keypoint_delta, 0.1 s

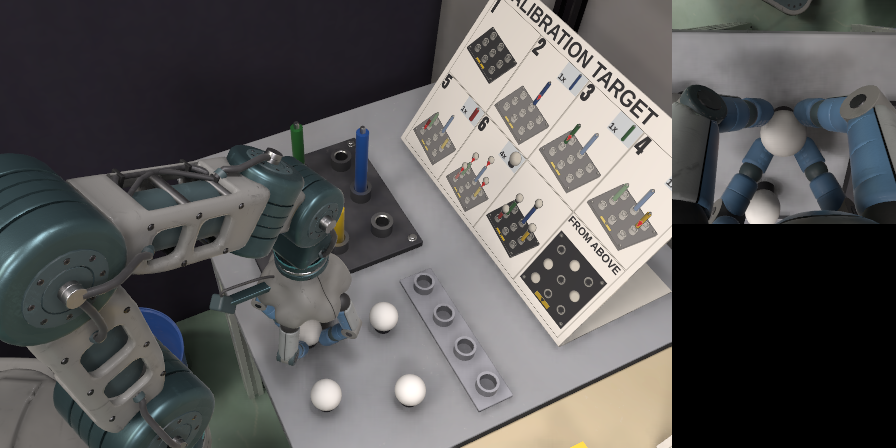R -41 792 432, 0 100 0, 34 0 94, 29, tips 0 -25 156, 24 0 156, 0 24 157, -24 0 156. Base. Camera 823, 0 80 61, 100 1 0

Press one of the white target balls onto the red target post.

R500497500505500514495500486t500528484i459500471m500457468r541500471 B500500500
